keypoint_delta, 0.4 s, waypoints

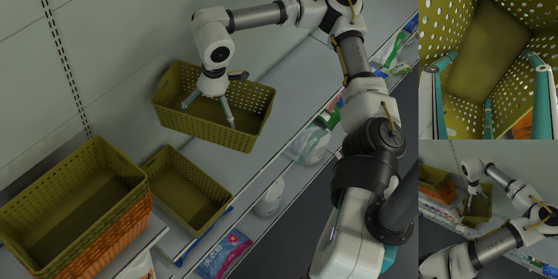R 31 1028 778, 0 100 0, -35 0 -94, 174, tips 0 -90 201, 83 47 200, -83 47 200. Base. Camera 1443, 2 82 57, 100 -2 0

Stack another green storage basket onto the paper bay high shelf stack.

R477412456469500513531500487t500474489i509519492m492518493 B500500500
